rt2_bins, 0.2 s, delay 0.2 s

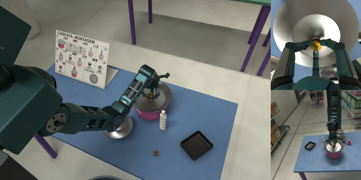R 590 -110 851, 0 0 -100, -99 -15 0, 26, tips 0 -20 151, 18 11 152, -20 11 152. Camera -119 -413 1781, 57 32 -75, 42 -91 -7

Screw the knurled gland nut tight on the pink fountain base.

0 128 128 128 128 128 127 236 128 127 128 127 128 127 128 128 128
